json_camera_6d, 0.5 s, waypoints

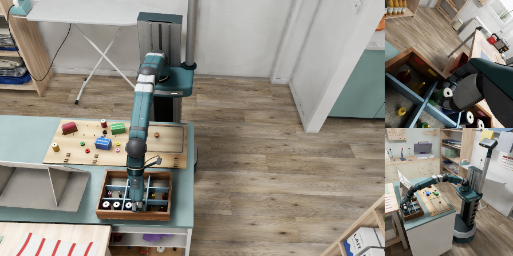R -208 298 1158, -5 68 73, -3 73 -68, 20, tips 15 28 125, 21 63 126, 3 64 126. Base. Camera 1133, 6 -68 -73
{"arm": {"position": [-0.208, 0.298, 1.158], "rotation": [0.998, 0.061, 0.018, -0.032, 0.730, -0.682], "gripper": 0.020, "thumb": [0.015, 0.028, 0.125], "index": [0.021, 0.063, 0.126], "middle": [0.003, 0.064, 0.126]}, "base": [0.000, 0.000, 0.000]}

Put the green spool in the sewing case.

{"arm": {"position": [-0.208, 0.299, 1.158], "rotation": [0.998, 0.062, 0.018, -0.033, 0.732, -0.681], "gripper": 0.025, "thumb": [0.015, 0.024, 0.125], "index": [0.021, 0.066, 0.125], "middle": [0.003, 0.068, 0.126]}, "base": [0.000, 0.000, -0.001]}
